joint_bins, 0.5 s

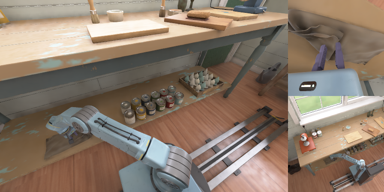R joints -39 75 11 53 -30 63 1, 554 470 249, 0 -1 -100, -53 85 0, 24. Torso joints 25. Base. Camera 14 149 1015, 64 -31 -70, -43 -90 0

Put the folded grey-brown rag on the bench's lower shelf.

130 129 116 129 144 124 182 41 128 128 128 128
